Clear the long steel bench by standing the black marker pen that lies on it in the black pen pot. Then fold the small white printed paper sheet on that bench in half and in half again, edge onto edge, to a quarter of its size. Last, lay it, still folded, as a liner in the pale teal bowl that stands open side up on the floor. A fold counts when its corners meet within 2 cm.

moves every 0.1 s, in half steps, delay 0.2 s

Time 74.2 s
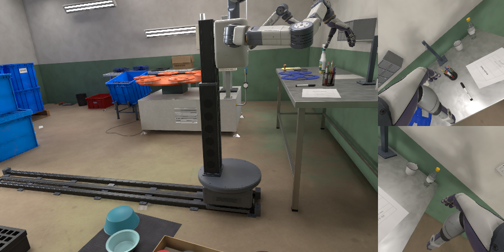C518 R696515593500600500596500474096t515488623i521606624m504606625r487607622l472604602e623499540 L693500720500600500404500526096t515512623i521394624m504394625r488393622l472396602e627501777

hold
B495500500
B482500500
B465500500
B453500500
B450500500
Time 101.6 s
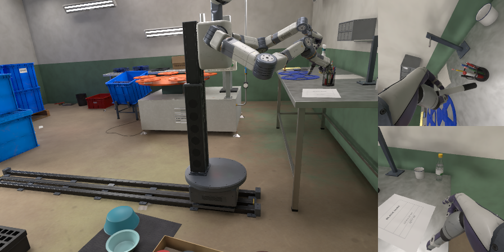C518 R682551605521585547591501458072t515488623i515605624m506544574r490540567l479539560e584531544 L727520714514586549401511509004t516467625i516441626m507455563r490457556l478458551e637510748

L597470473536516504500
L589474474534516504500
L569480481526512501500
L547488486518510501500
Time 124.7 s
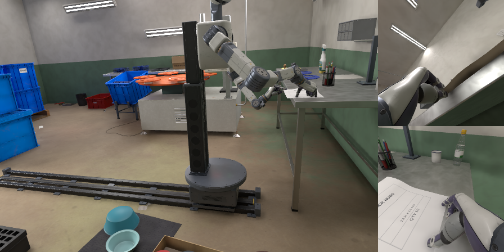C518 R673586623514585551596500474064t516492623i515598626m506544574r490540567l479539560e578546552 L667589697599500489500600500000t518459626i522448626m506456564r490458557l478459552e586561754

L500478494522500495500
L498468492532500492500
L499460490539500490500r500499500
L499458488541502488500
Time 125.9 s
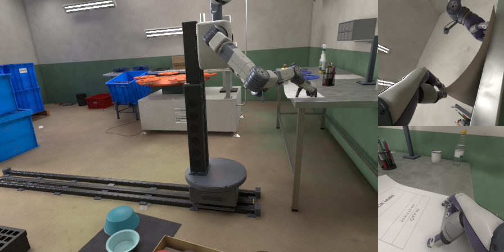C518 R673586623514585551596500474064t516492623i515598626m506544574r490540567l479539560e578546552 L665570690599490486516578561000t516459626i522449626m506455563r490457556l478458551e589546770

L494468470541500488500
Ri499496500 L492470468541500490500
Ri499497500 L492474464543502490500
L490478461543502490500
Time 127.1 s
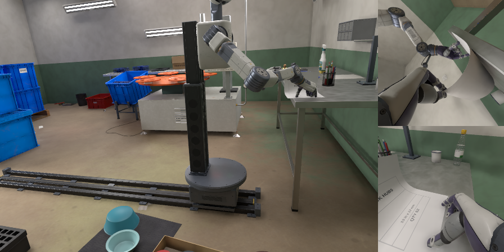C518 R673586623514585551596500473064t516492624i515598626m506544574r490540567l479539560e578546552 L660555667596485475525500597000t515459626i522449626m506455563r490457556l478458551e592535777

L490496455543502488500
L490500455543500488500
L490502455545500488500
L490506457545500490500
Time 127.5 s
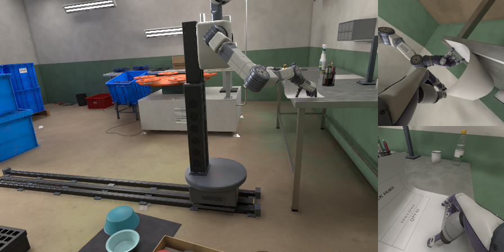C518 R673586623514585551596500473064t516492624i515598626m506544574r490540567l479539560e578546552 L657554658594485470525472593000t514459626i522450626m506455563r490457556l478458551e597537773

L490510459545500490500
Ri499496501 L490516459545500490500
L490518459543500490500
L492520462543500490500e555504439
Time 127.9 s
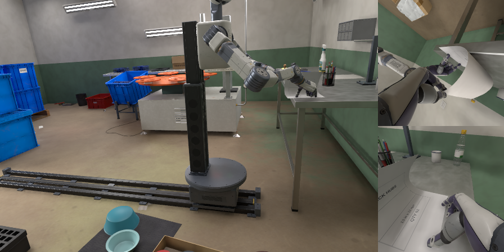C518 R673586623514585551596500473064t516492624i515598626m506544574r490540567l479539560e578546552 L655555650593487467521445580000t514459626i522450626m506455563r490457556l478458551e610535766

L492520462543500490500
Ri499497500 L494520464543500490500
Ri499498500 L494526468543500490500
L495534474543500490500t506485495
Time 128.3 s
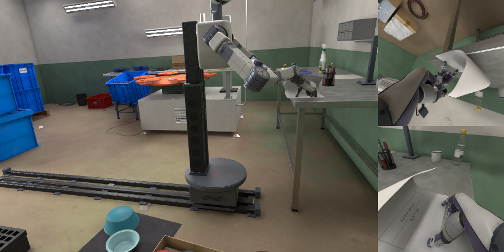C518 R673586623514585551596500473064t516492624i515598626m506544574r490540567l479539560e578546552 L653559642593490463516423561000t511456624i522452625m506455563r490457556l478458551e620536755

L497542480543500488500
Ri498498500 L499548486541500490500
L499550490541500490500
L500552494539498490500
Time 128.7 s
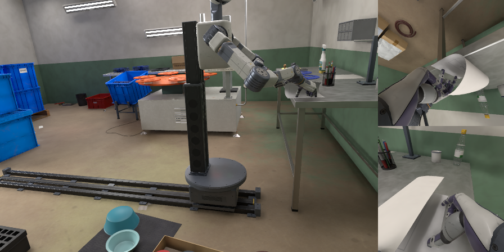C518 R673586623514585551596500473064t516492624i516598626m506544574r490540567l479539560e578546552 L651566638592494461509407536000t510455624i522452625m506455563r490457556l478458551e626539742

L498554494532498492500
Rt498500499 L500556494524500495500
Ri499497500 L500554492516500497500
L500552494512500497500
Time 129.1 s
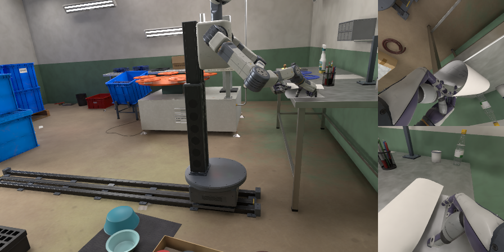C518 R673586623514585551596500473064t516492624i515598625m506544574r490540567l479539560e578546552 L651576636592497460503401513000t510454624i522452625m506455563r490457556l478458551e628542733

Rt498502501i499496501 L500542494510500499500
Ri499495502 L500528496
Ri498494502 L500514498504500500500
Rt497500499
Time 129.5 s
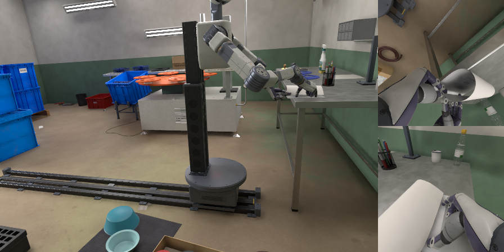C518 R673586623514585551596500473064t516492623i516599625m506544574r490540567l479539560e578546552 L651585635592499460501400505000t510454624i522453625m506455563r490457556l478458551e627546729

hold
Ri499496500
Rt498501500i499498500
hold
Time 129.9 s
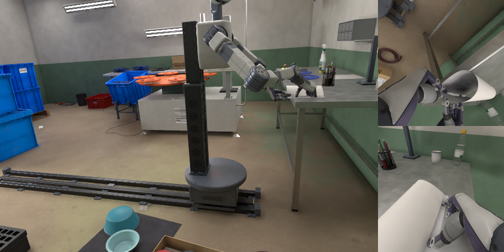C518 R673586623514585551596500473064t515491623i515598626m506544574r490540567l479539560e578546552 L650586635592499460501400504000t510454624i522453625m506455563r490457556l478458551e627546728

Ri499499500
hold
Ri498498500 L502502500
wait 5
Ri499497501
hold
hold
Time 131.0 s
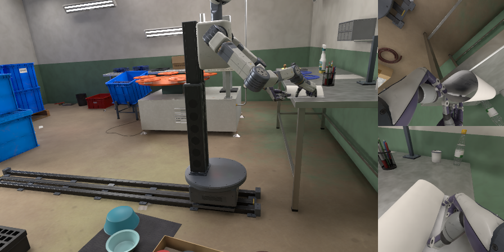C518 R673586623514585551596500474064t515492623i515599625m506544574r490540567l479539560e578546552 L650586635592499460501400504000t510454624i522453625m506455563r490457556l478458551e627546728

Ri499497500
hold
Ri498498500
hold
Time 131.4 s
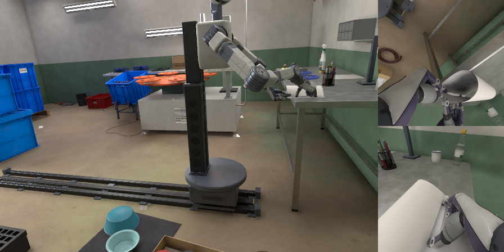C518 R673586623514585551596500473064t516492623i515598626m506544574r490540567l479539560e578546552 L650586635592499460501400504000t510454624i522453625m506455563r490457556l478458551e627546728

hold
R500506498
R498500494
R497490482t499500500i499497500
R494478470t500498500
R494454468t501496501i500501500 L498500496
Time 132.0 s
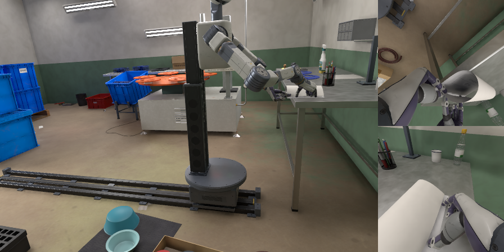C518 R673586623513585551596501474064t514492623i515598626m506544574r490540567l479539560e578546551 L651586635592499460501400504000t510454624i522453625m506455563r490457556l478458551e627546728

R495436478t501496500i501508498 L498500492
R500422494496498502500i501509498 L497500484
R503424514490498503500 L495500478
R510438543478496505500e563466525 L495500478
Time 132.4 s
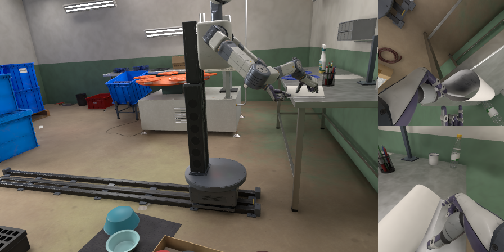C518 R672577617513585551596501473069t515488623i515601625m506544574r490540567l479539560e577542547 L651586634592499460501400504000t510454624i522453625m506455563r490457556l478458551e627546727

R515462563470496508500e580466550 L497502484
R517476569470494508500
R515484555474496507500
R506492532
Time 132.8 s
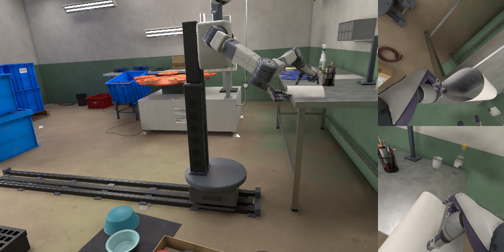C518 R673566625509592538597501476072t515488623i515605624m506544574r490540567l479539560e587536550 L650586630592499460501400504000t510454624i522453625m506455563r490457556l478458551e627548723

R501496510494500502500
hold
hold
L500500500
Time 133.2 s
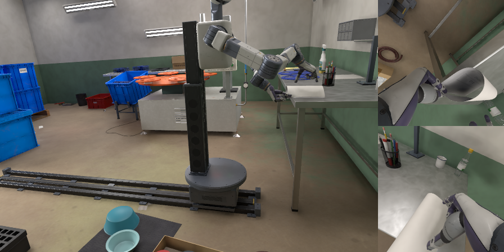C518 R675565630506596529597501477072t515488623i515605624m506544574r490540567l479539560e595533558 L650586630592499460501400504000t510454624i522453625m506455563r490457556l478458551e627548723

hold
hold
L498498500
hold
hold
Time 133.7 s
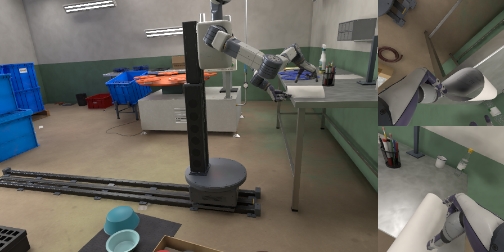C518 R675565630506596529597501477072t515488623i515605624m506544574r490540567l479539560e595533558 L650586630592499460501400504000t510454624i522453625m506455563r490457556l478458551e627548723

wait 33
R502502504
R509512518
R516524537500502500500
R523536555500504500500
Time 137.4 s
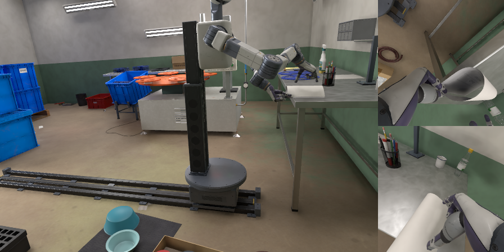C518 R675565631506595529597501477072t515488623i515605624m506544574r490540567l479539560e595533558 L649586630592499460501400504000t510454624i522453625m506455563r490457556l478458551e627548723

R527542563500504500500
R521548553
R512550535e508514536
R505550518500502498500e501514520
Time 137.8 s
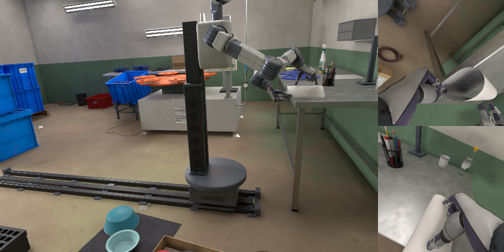C518 R679571640506595529597501475072t515488623i515605624m506544574r490540567l479539560e599536567 L649586630592499460501400504000t510454624i522453625m506455563r490457556l478458551e627548723

R503550512500502498500
R503552510
R504548508
R502536508
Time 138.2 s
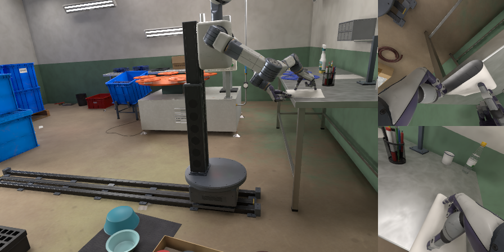C518 R681581645507596529597501474072t515488623i515605624m506544574r490540567l479539560e600539573 L649586630592499460501400504000t510454624i522453625m506455563r490457556l478458551e627548723

hold
R500496502
R506482502
R526474509
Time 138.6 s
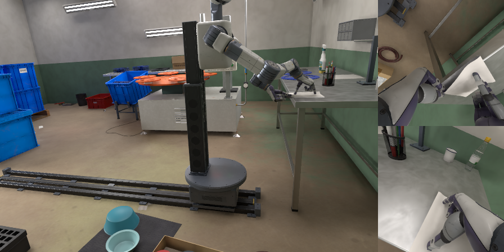C518 R681587646507595529597500474072t514487623i515606624m506544574r490540567l479539560e599541575 L649586630592499460501400504000t510454624i522453625m506455563r490457556l478458551e627548723

R539480516
R533504516
R519528511
R506532504
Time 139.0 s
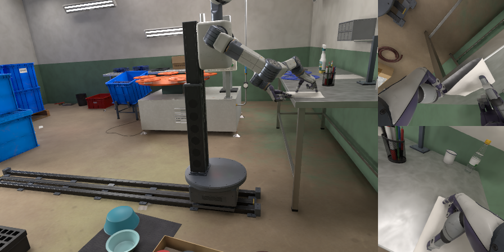C518 R685583648507596529597501474072t515488623i515605624m506544574r490540567l479539560e601539578 L649586630592499460501400504000t510454624i522453625m506455563r490457556l478458551e627548723

R502520502
R496498500
R492482502e505490490
R470472504e499494478
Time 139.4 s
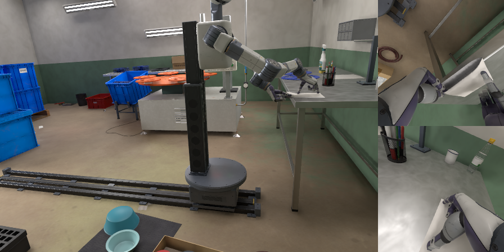C518 R688587649507595529597500474072t515487623i515606624m506544574r490540567l479539560e602540582 L649586630592499460501400504000t510454624i522452625m506455563r490457556l478458551e627548723

R450474507
R450498507
R468522508
R488534505
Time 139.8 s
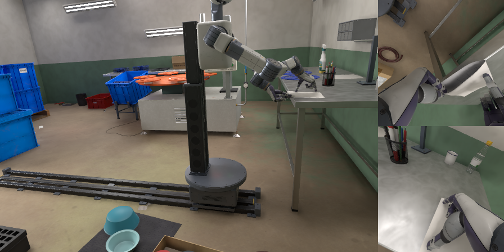C518 R683583650507596529597501474072t515488623i515606624m506544574r490540567l479539560e601539578 L649586630592499460501400504000t510454624i522453625m506455563r490457556l478458551e627548723

R498532504
R500520502
R498516500
hold
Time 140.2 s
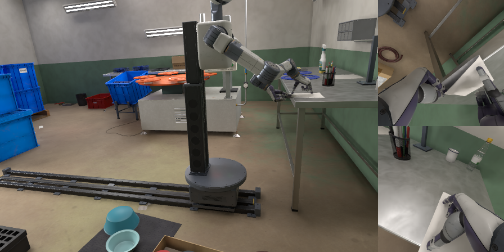C518 R679587651507595529597500474073t515487623i515605624m506544574r490540567l479539560e599542578 L649586630592499460501400504000t510454624i522453625m506455563r490457556l478458551e627548723

hold
hold
Rt500501500
hold
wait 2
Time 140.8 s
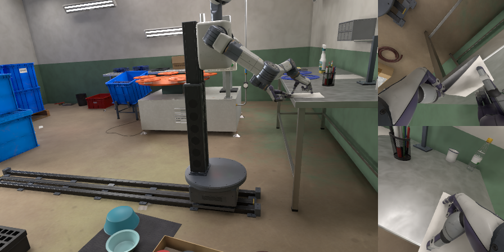C518 R679587651507595529597500474072t515487623i515606624m506544574r490540567l479539560e599542578 L649586630592499460501400504000t510454624i522453625m506455563r490457556l478458551e627548723

R500514500
Rt500502500i500499500
Ri500497500
Rt500503500i500496501
Rt500504501i500495502
Rt500505501i500492502
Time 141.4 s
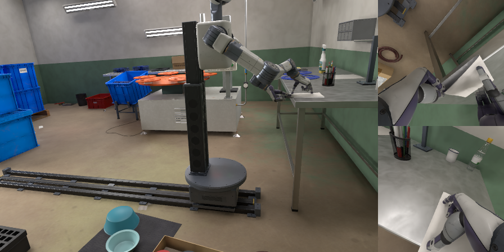C518 R678587651507595529597500474073t515487622i516606623m506544574r490540567l479539560e599543578 L649586630592499460501400504000t510454624i522453625m506455563r490457556l478458551e627548723

Ri499490503
Ri499490503
Ri499489503
Rt500504501i500488503
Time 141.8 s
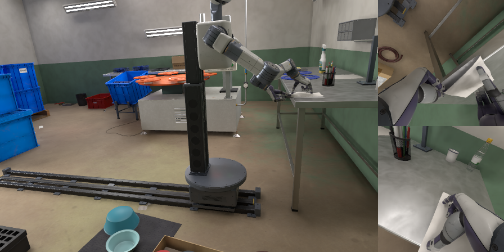C518 R679587651508595529597500474071t515488622i516604624m506544574r490540567l479539560e599543578 L649586630592499460501400504000t510454624i522453625m506455563r490457556l478458551e627548723

Ri500488503 Lt506490497i497510496m500501502r500501501l500500501
Lt505502500i496500499m500502504r500501502l501501503
Lt506512501i495488501m500503508r500503506l501502507
Lt508514501i497485501m500501506r500502506l501502505
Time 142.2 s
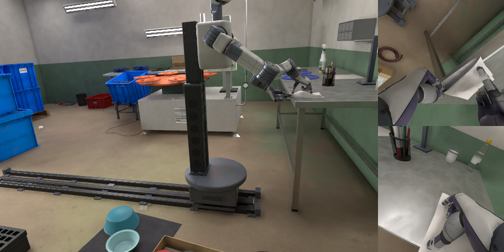C518 R679587651508595529597499474069t515489622i516601625m506544574r490540567l479539560e599543578 L649586630592499460501400504000t508454624i519452625m506455563r490457556l478458551e627548723

Lt509514500i497483500m500500506r500501504
Li499491500m500499504r500500502l500500502
Rt499502500i499492501 Lt501503500i500498500m500499503r500500502
Lt499499500m500500502r500500502l500500502
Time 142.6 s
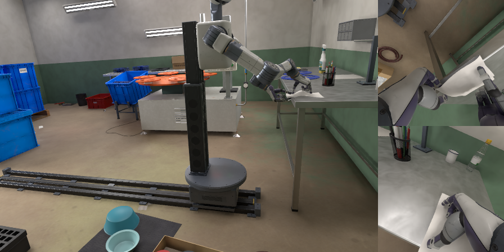C518 R679586651509595529597499474066t516490623i516600626m506544574r490540567l479539560e599543578 L649586630592499460501400504006t515469624i515437625m506457571r490460562l479461557e627548723

Ri499493501 L502502500i500502500r500500502
Lm500500501r500500502
hold
Ri499493501
Ri499492502 L500502500
hold
L494500502e502496498
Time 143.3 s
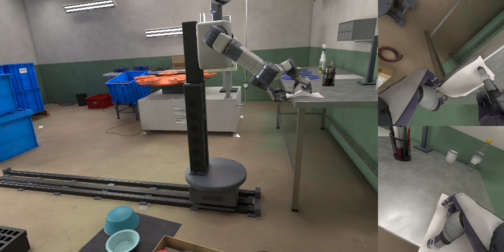C518 R679586651508595529597499474066t516491623i516599625m506544574r490540567l479539560e599543578 L649586630592499460501400504007t515469624i516437625m506457574r490460566l478461559e627548723

L488500505
Ri499493501 L474500509
L459504512
Ri498494501 L457502512
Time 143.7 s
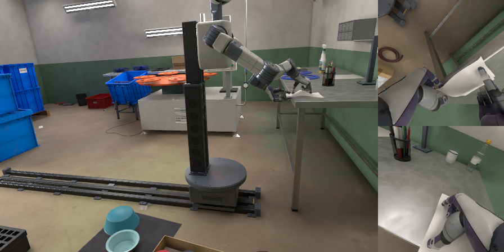C518 R679586651509595529597499474065t515491623i515598626m506544574r490540567l479539560e599542578 L647586630592499460501400504007t515469624i516437625m506457574r490460566l478461559e627548723

Ri498495501 L467502510
L482500505
Ri499495501 L494502502
hold
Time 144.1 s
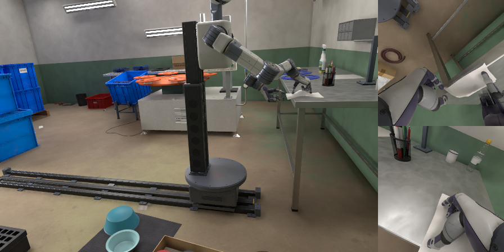C518 R679586652509595529597499474065t515491623i515599626m506544574r490540567l479539560e599542578 L639586633592499460501400504007t515469624i516437625m506457574r490460566l478461559e624550723

L502502500
hold
Ri500496500
hold
Rt500501500 L504502500
hold
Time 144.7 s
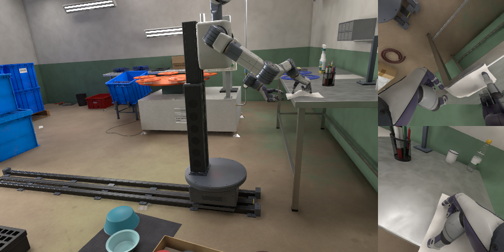C518 R679586652509595529597499474065t515491623i515599625m506544574r490540567l479539560e599542578 L639586633592499460501400504007t515469624i516437625m506457574r490460566l478461559e624550723

Ri499495501 L504502500
Ri499494502
Ri499492502
hold
hold
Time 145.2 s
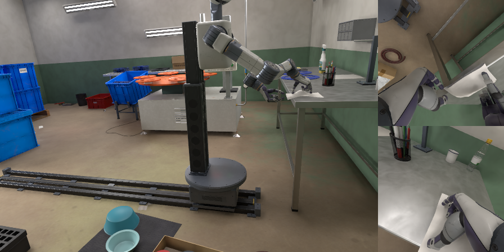C518 R679586652508595529597500474066t516491622i516600625m506544574r490540567l479539560e599542578 L639586633592499460501400504007t515469624i516437625m506457574r490460566l478461559e624550723

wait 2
L502502500498500502500t500502500i499498500
R498510500 L502500504492500504500t500511500i499490500
R498502500 L502498508484500505500
R500488500 L503496514470500508500i500492500
